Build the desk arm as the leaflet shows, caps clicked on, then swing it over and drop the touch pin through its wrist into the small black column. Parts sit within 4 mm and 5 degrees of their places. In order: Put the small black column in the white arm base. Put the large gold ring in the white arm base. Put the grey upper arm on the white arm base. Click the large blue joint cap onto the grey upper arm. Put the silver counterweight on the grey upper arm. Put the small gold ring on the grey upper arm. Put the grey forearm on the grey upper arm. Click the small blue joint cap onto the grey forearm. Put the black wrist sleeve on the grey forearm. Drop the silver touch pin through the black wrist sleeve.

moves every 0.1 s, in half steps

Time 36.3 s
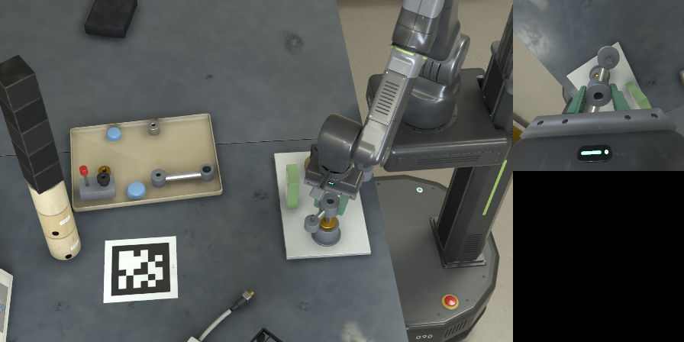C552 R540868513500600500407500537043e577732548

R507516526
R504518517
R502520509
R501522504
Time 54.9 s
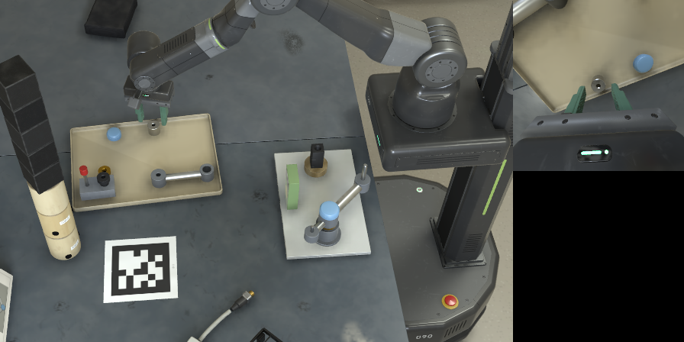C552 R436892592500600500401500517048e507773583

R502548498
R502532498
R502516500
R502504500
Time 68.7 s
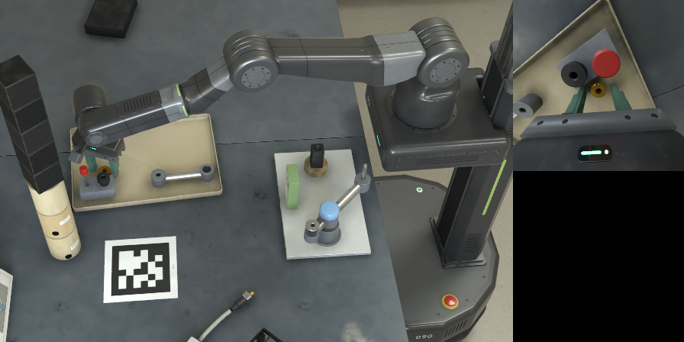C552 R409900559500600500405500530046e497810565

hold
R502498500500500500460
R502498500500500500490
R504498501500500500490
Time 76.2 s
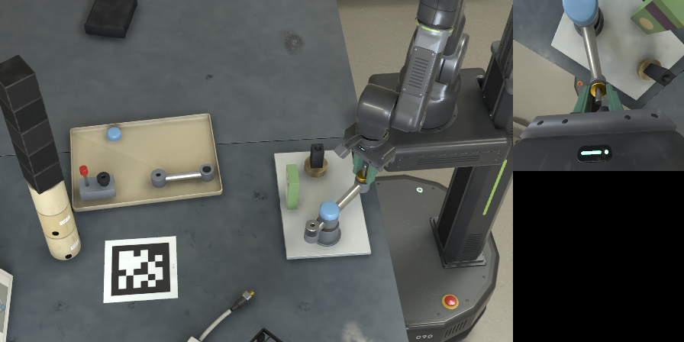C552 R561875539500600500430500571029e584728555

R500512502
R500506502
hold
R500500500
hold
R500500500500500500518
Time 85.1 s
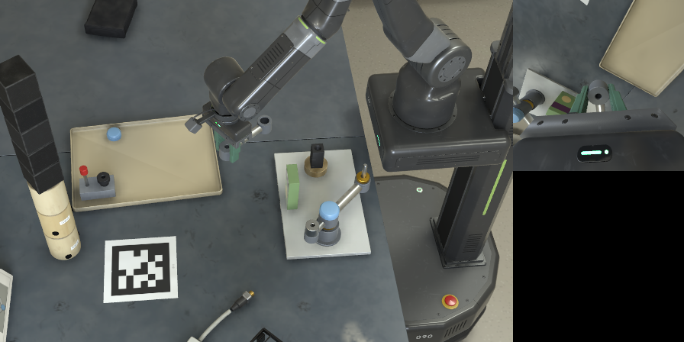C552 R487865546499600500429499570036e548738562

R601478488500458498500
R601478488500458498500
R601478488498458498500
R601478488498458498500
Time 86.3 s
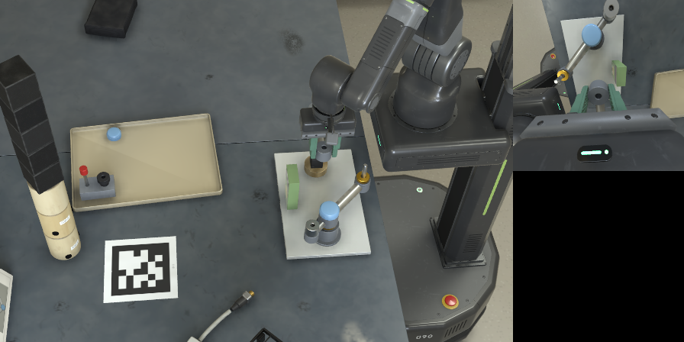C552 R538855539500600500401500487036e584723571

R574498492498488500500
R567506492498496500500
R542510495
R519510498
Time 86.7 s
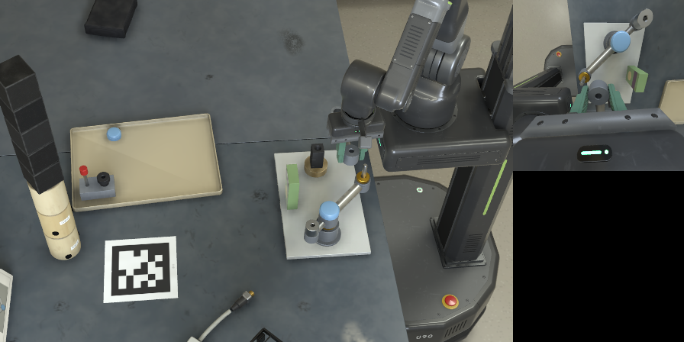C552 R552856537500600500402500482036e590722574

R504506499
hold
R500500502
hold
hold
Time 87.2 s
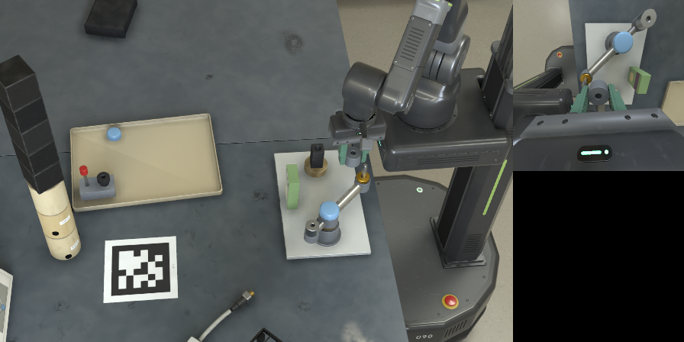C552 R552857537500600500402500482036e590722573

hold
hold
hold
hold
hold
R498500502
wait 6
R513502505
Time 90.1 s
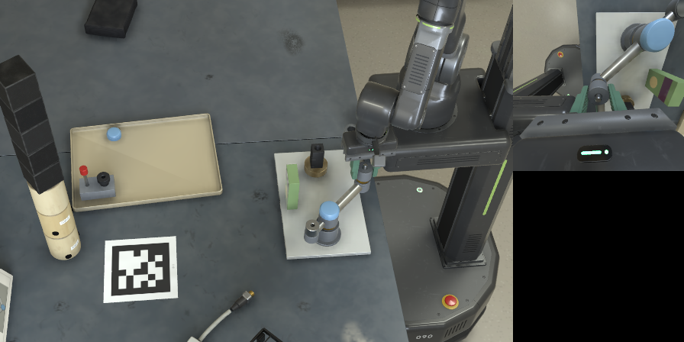C552 R561873539500600500402500482036e585727556

hold
hold
R500500500500500500517
hold
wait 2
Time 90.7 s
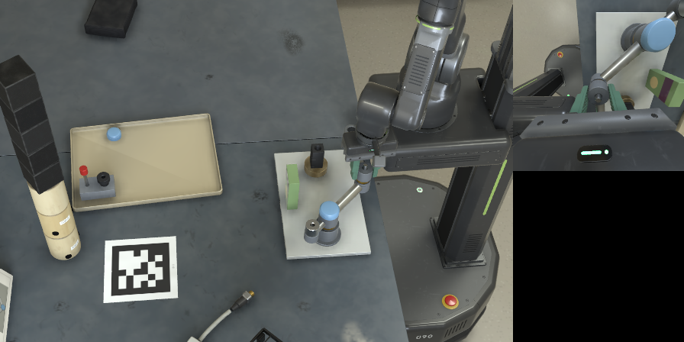C552 R561873539500600500402500482036e585727556

hold
hold
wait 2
R502480502
R500460502
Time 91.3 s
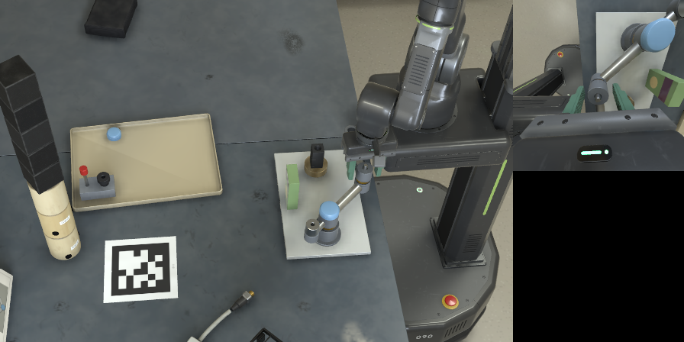C552 R561872539500600500402500482053e586726558

R497448503
R490448506
R471456512
R445470518
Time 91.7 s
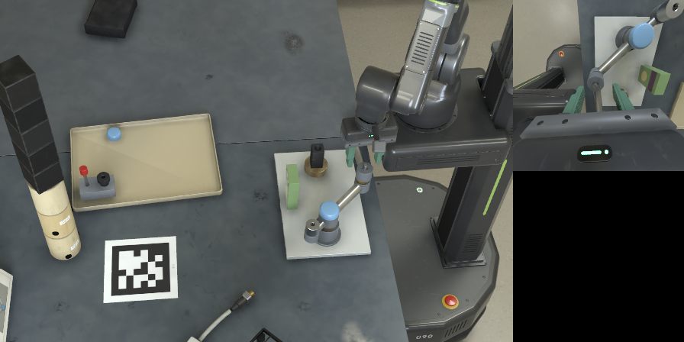C552 R559863540500600499402500482053e590722572

R419488525502502500500
R401498531502504500500
R394508536500508500500
R392514535500512502500
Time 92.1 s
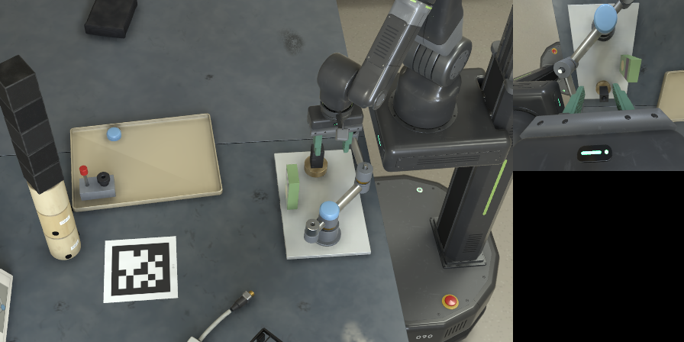C552 R539860547501600499401501485053e581723571

R392518535502512502500
R392520535502508502500
R391520537502508502500
R393520538502508502500
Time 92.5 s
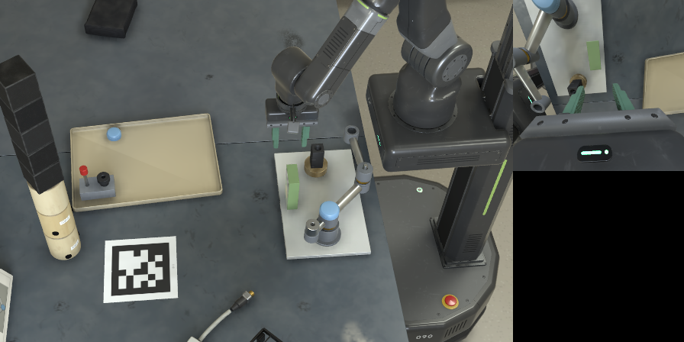C552 R516864554501600500400501492053e565728568

R394522536500508500500
R394522536500506500500
R394522536502506502500
R394520536502508502500
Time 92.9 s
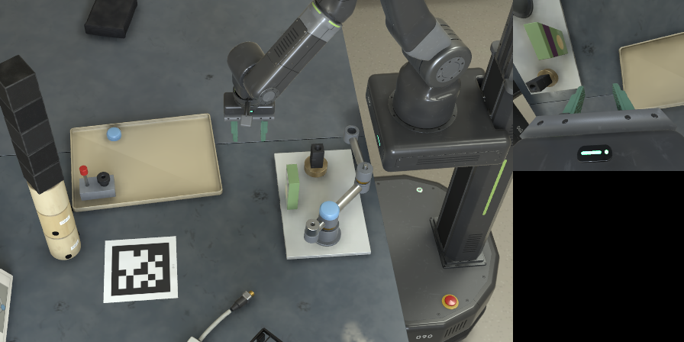C552 R493869562501600500400501497053e548736569

R394520534500508502500
R396520534500506502500
R396520534502506502500
R396518534502508502500
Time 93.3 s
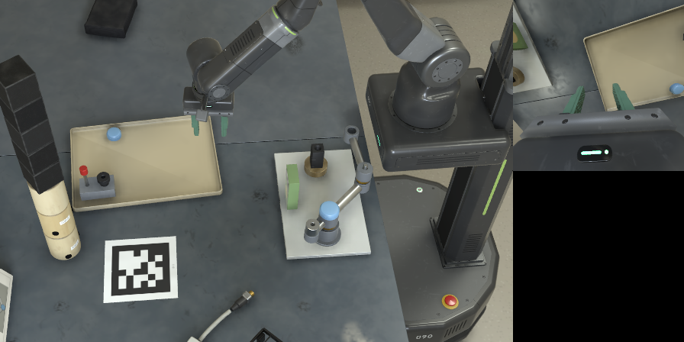C552 R470873569500600500400500503053e533746571

R396518536500508500500
R396518536500508500500
R396520534500508502500
R397520532500508502500
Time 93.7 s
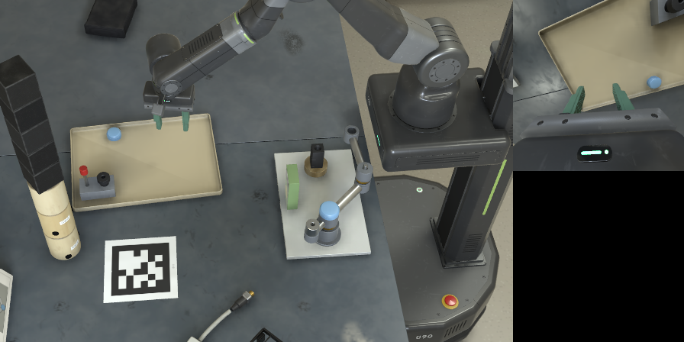C552 R448878576501600500400501508053e518759575

R396522534500510502500
R398524535500512502500
R400526535502510502500
R403528532
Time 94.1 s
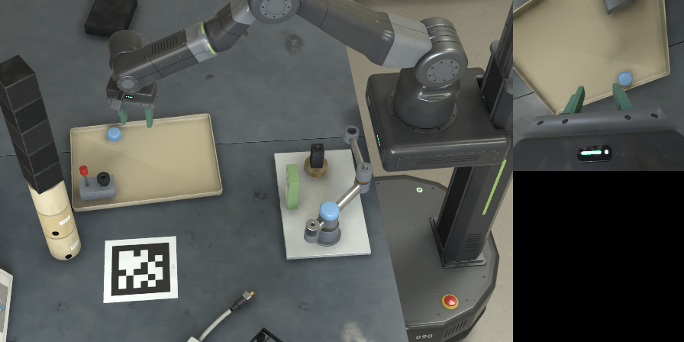C552 R426883584501600500401501516053e505777578

R421530525
R442530520
R467522511
R487514503
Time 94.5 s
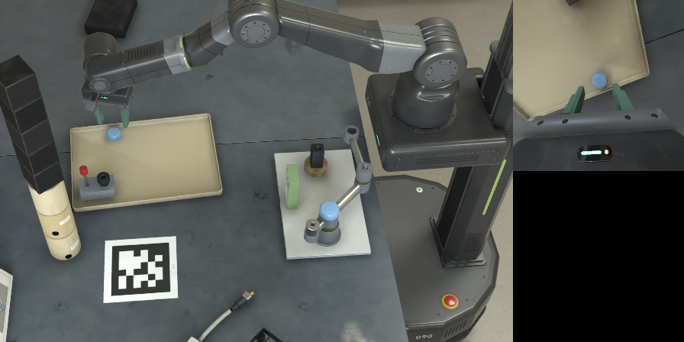C552 R412889588500600500401500516053e498794581

R498506500
hold
hold
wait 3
R502496498
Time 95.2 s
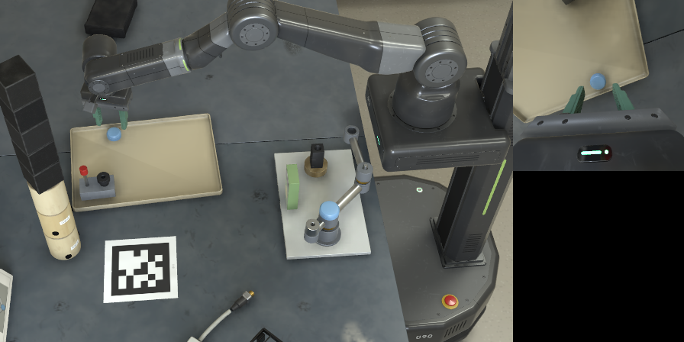C552 R412890588500600500401500516053e497795581

hold
hold
hold
R502514498
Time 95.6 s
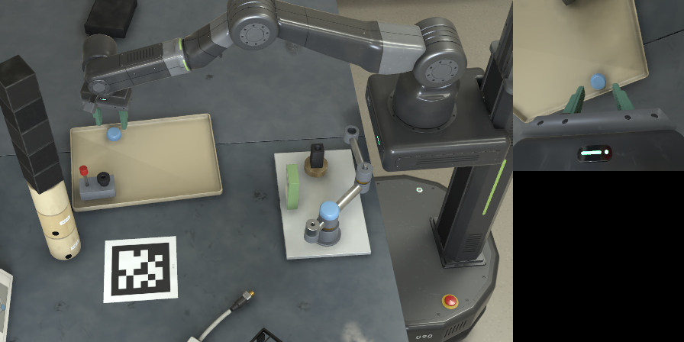C552 R412890588500600500401500516053e497795581

R502530498
R502540498
R502538500
R504526501
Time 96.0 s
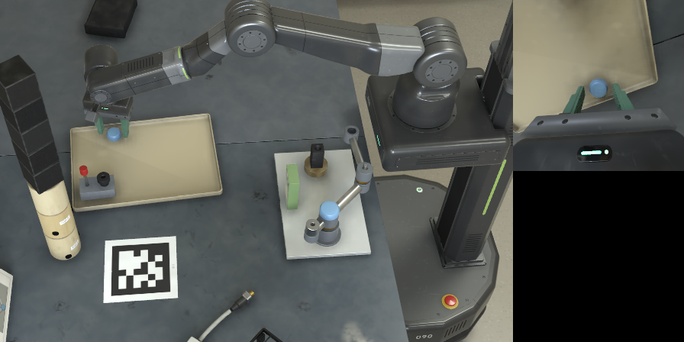C552 R412898588500600500401500516053e496800580

R502512500
R502504500
hold
hold
R502498498500500500460
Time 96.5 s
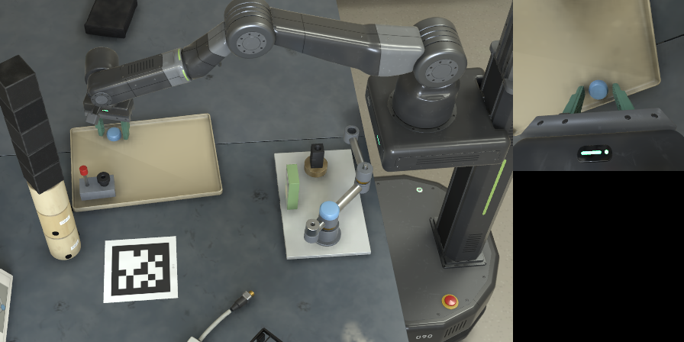C552 R412899588500600500401500516053e496801580

R502498498500500500460
R502498500500500500460
hold
R502498500500502500462
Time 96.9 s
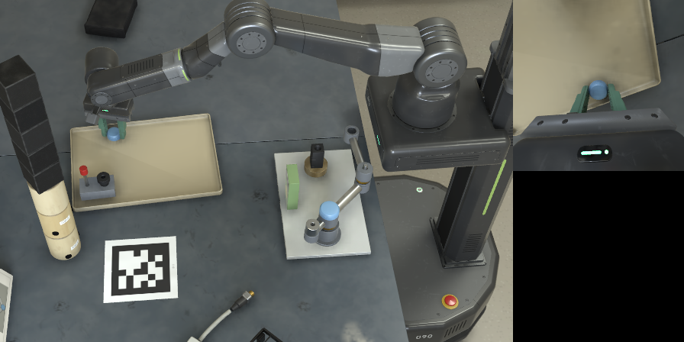C552 R412899588500600500401500516035e496801580

hold
hold
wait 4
R502480500
R506458499
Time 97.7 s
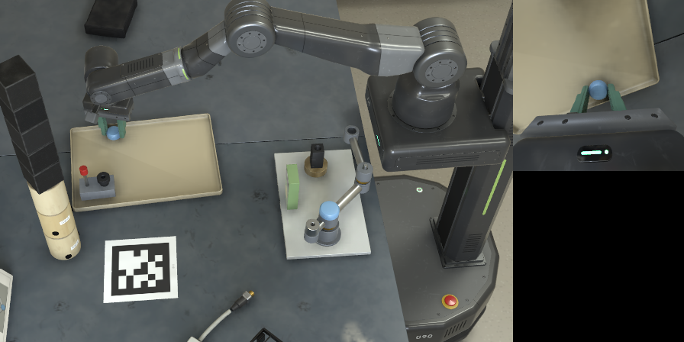C552 R412897588500600500401500517035e496800580

R520440494
R538432488
R562432479
R584438474
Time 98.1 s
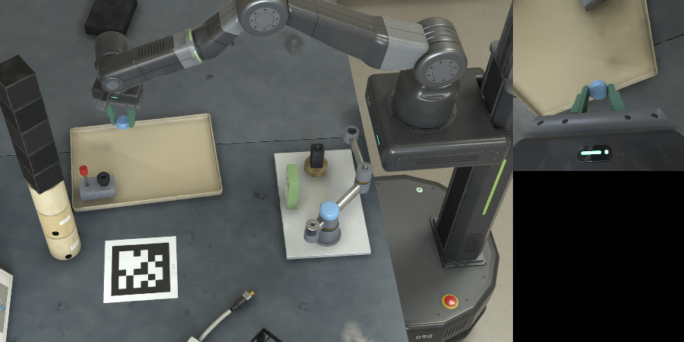C552 R422884584500600500401500517035e502784579

R595448470498506498500
R599458469498512498500
R602468467500514498500
R602472465500512500500
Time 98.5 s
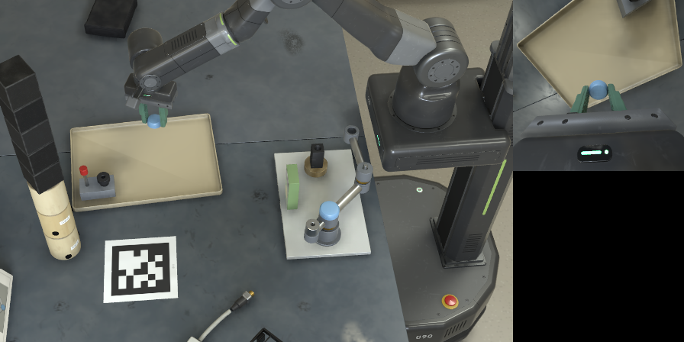C552 R442876577500600500403500525035e515763576

R602476465500512500500
R603476468500510498500
R603476468500508498500
R603476468500508500500
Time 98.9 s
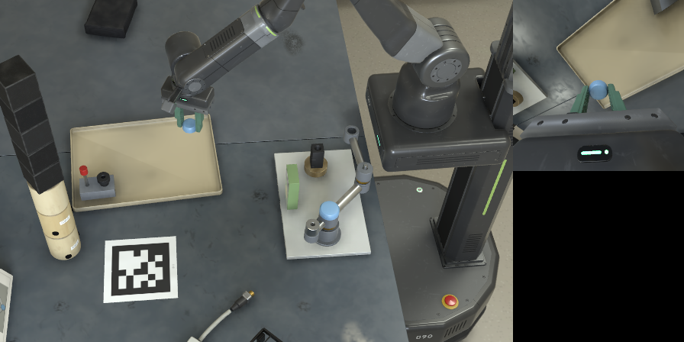C552 R464871570500600500405500532035e529749573

R603478468498508500500
R603478468498510498500
R604478466500510498500
R604476466500508500500
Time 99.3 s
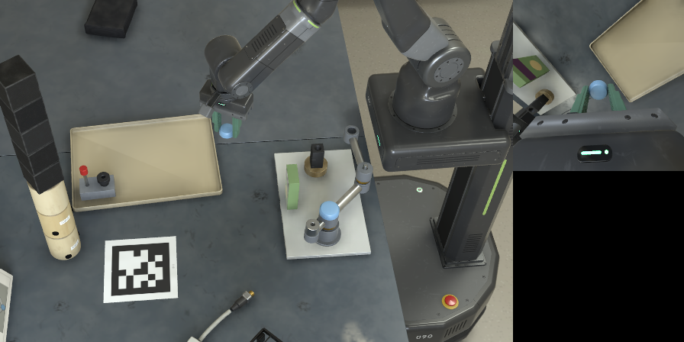C552 R486866563500600500408500538035e544738570

R603476468500508500500
R603476468498508498500
R602478467498508498500
R603478468500510498500
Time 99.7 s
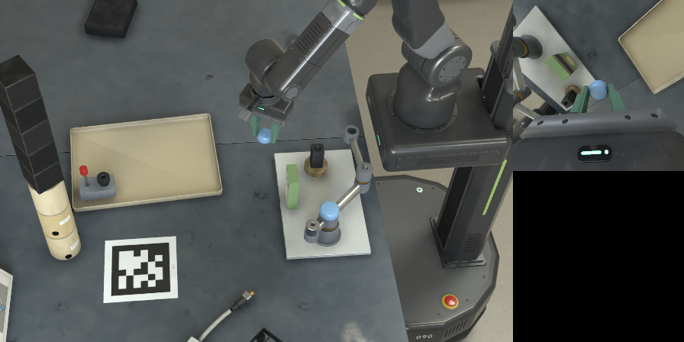C552 R505862557500600500410500543035e560730569

R603478468500510500500
R604478466498510500500
R604478466498512498500
R603480468500514498500
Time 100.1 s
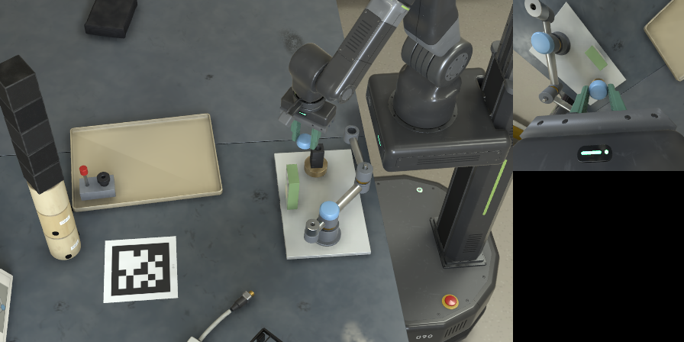C552 R530857549500600500414500551035e577724572

R602486467500512498500
R597490468
R582498473498502498500
R564506479
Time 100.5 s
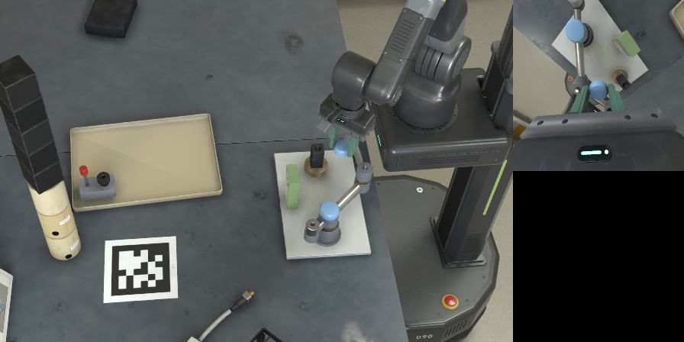C552 R549856543500600500417500555035e589721576

R536510487
R514510493
R504506499
hold
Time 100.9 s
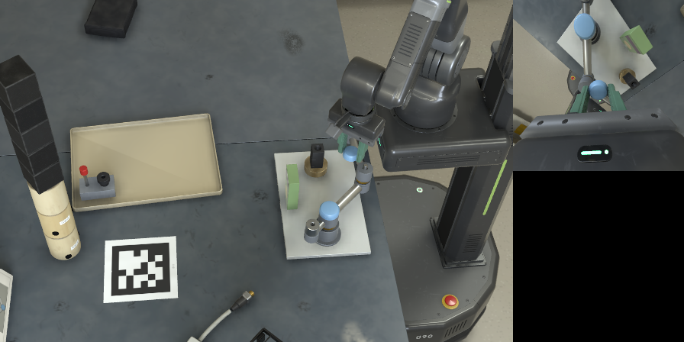C552 R552857541501600500417500555035e590722575

hold
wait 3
R498502502
hold
hold
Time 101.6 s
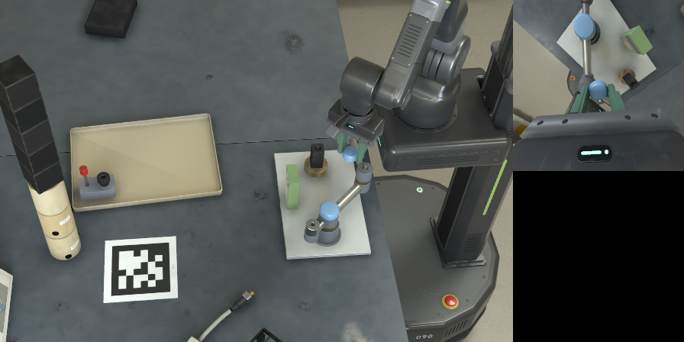C552 R552858541501600500417500555035e590722575

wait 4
R515502499
R530506496
R538510494
R538512494
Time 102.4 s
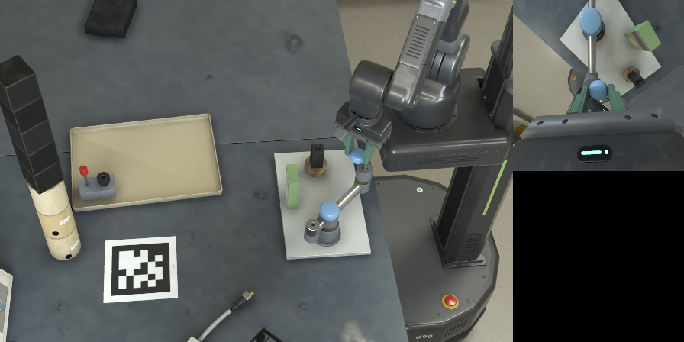C552 R557859540500600500417500555035e591722574

R528514496
R515518499
R506522501
R502522500
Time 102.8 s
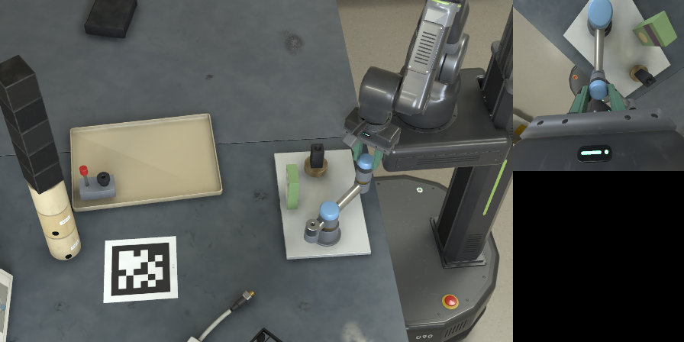C552 R561862540500600500417500555035e591722570

R500518500
R500516500
R500514502
R500512502
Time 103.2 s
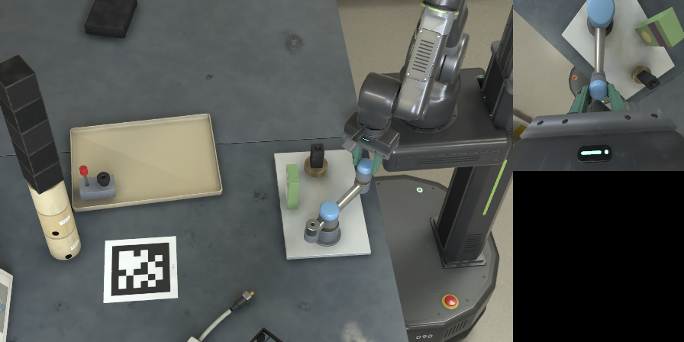C552 R561866540500600500417500555035e589723566

hold
R500508502500500500500
R500498502
R500488502
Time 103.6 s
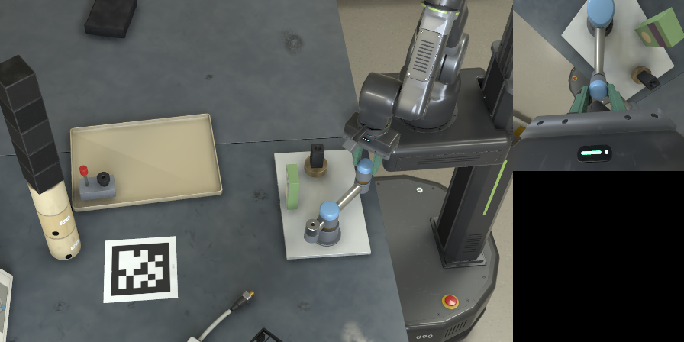C552 R561866540500600500417500555035e589723566

R500488502
hold
hold
R502500502
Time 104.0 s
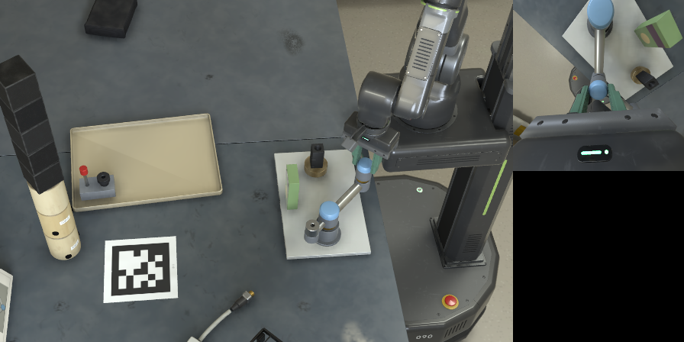C552 R560865539500600500417500555035e590723567

hold
hold
R500496502
R500500502
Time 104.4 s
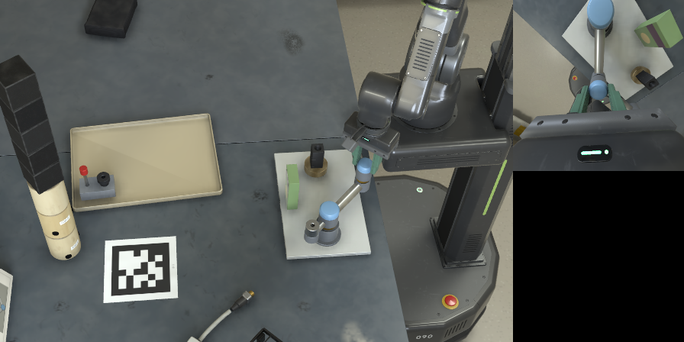C552 R560865539500600500417500555035e589723567

hold
hold
hold
R500498500500500500517
hold
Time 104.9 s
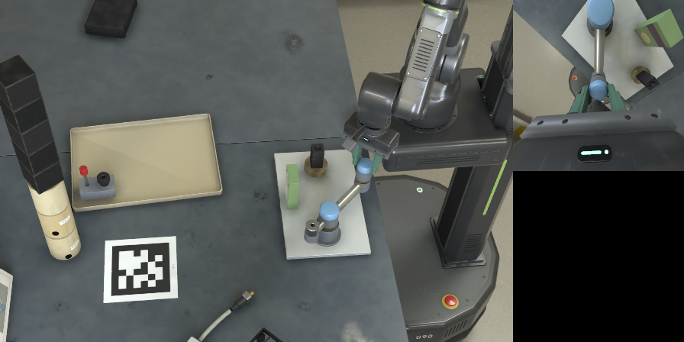C552 R561866539500600500417500555036e589723566

hold
hold
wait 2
R499480504
R495464505500500500496
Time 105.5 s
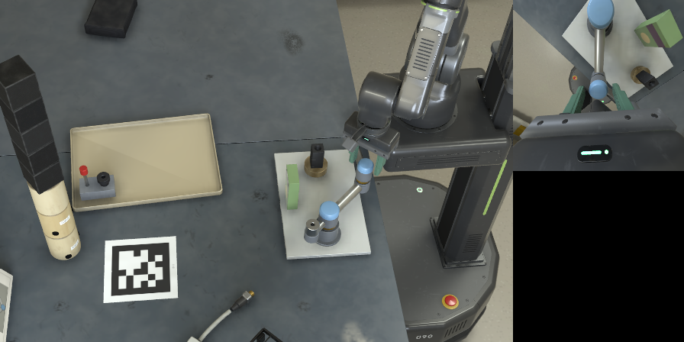C552 R560864539500600500417500555052e590723569

R476460505
R454468504
R425480504500502500500
R405492503
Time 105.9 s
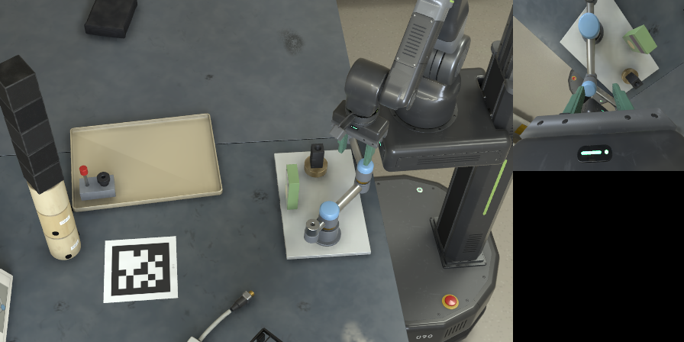C552 R554857540501600500417501555052e590722574

R394502505502508502500
R390506506502512502500
R390510506500512502500
R392514507500510500500
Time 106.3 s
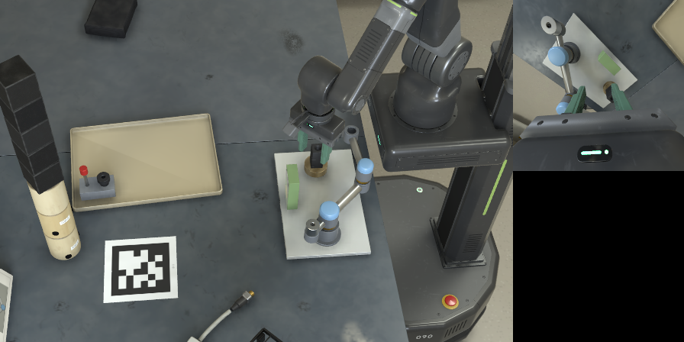C552 R531858541500600500420501560048e577725568

R392516505502508500500
R390516504502508502500
R392516507500508502500
R392514507500508502500
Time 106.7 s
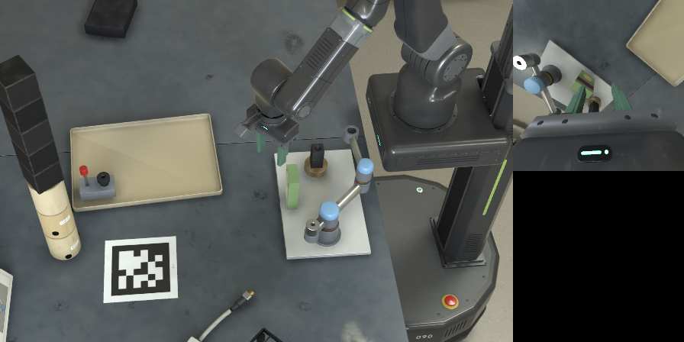C552 R508861542501600500424501565048e560731563

R394514505500506502500
R394514505500506502500
R394516505500508502500
R394516505502508502500
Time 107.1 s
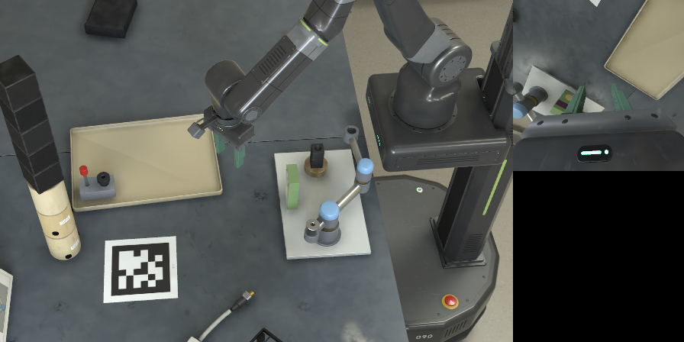C552 R482865543501600499428501570048e545740561

R394514505502508502500
R394514505500508500500
R394514507500506500500
R394514507500506502500
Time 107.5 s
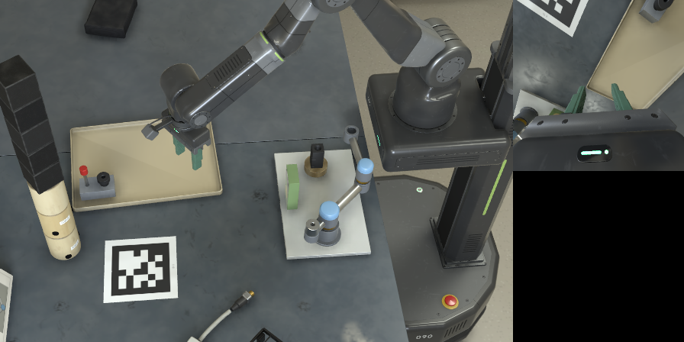C552 R462868544501600500432501573048e530752559

R394514505500508502500
R396514506500510502500
R396516506500512502500
R396518506500512502500
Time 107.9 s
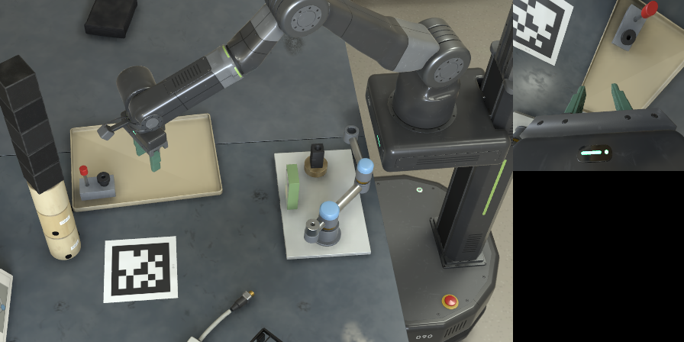C552 R437872545500600500437500578048e516768559

R396522506500510502500
R403524505
R421526503
R444526504
